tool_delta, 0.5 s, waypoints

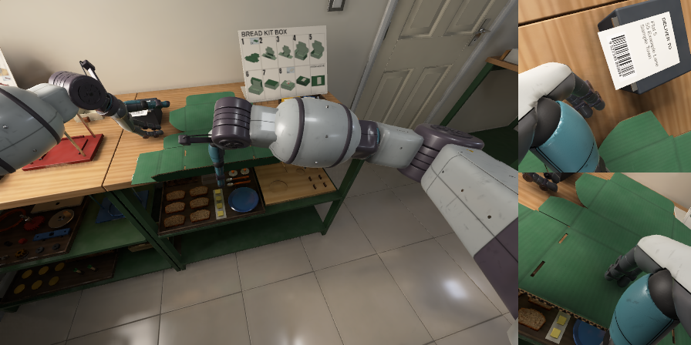R -127 442 447, -13 99 -3, -22 0 98, 119, tips 21 -13 152, 30 127 154, 6 130 155. L -361 388 642, 70 38 61, 54 -84 -9, 111, tips 21 8 153, 30 -124 155, 5 -124 155. Base. Camera 1317, 0 73 69, 100 0 0

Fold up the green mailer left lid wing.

R500500508504501500500t500500501i500501500m501500501 L511501519498499483499t500500500i500501500m500500500 B500500500
